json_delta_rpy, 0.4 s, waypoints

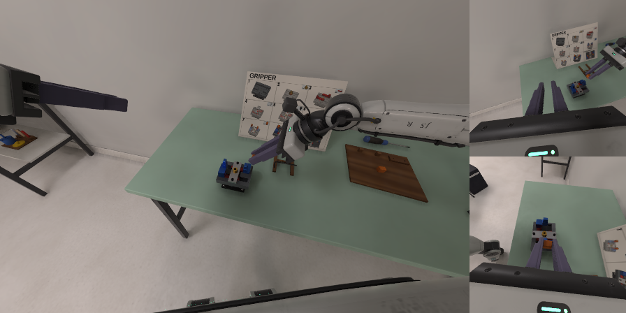R 479 -112 155, 28 57 -77, 90 -44 0, 22. L 455 191 376, 69 -43 -58, -53 -85 0, 19. Base. Head -7 48. Camera 149 -9 530, 67 -8 -74, -11 -99 0

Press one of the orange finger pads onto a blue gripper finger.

{"right": {"position": {"x": 3.3, "y": 23.2, "z": -8.0}, "rotation": {"roll": 0.2, "pitch": -0.3, "yaw": 4.9}, "grip": 0.00}, "left": {"position": {"x": 0.0, "y": 0.1, "z": 0.0}, "rotation": {"roll": 0.1, "pitch": 0.1, "yaw": -0.4}}, "base": {"forward": 0.0, "left": 0.0, "turn_left": 0.1}, "head": {"pan": 0.1, "tilt": 0.0}}
